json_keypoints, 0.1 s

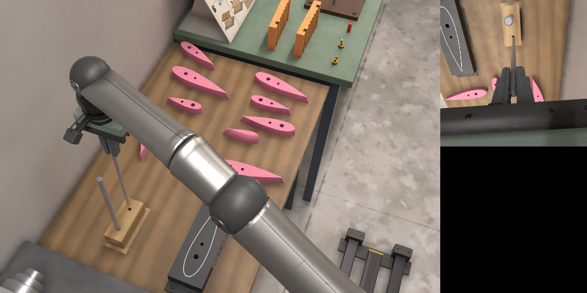R 703 -207 1069, 0 2 -100, 100 0 0, 7. Base. Camera 221 300 1985, 24 -53 -81, -92 -38 -2
{"arm": {"points": [702.5, -209.7, 1189.4, 689.2, -207.4, 1069.4, 716.2, -207.3, 1069.5]}, "base": [0.0, 0.0, 0.000]}

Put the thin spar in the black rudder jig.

{"arm": {"points": [702.4, -210.0, 1190.8, 692.5, -207.6, 1070.8, 712.5, -207.5, 1070.9]}}
